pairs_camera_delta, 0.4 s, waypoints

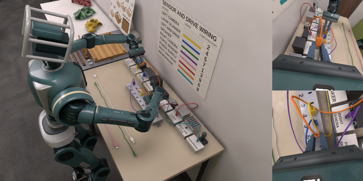R 82 71 1511, -23 29 93, 89 -32 32, 16. L 39 -181 1593, 38 90 -21, -90 31 -32, 16. Base. Camera 1167, 0 -72 -70

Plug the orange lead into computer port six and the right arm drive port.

R: position x=+1 y=+6 z=+1 rotation rx=-0.3 ry=+0.0 rz=+0.1 grip=-16 | L: position x=+0 y=+0 z=+0 grip=-16
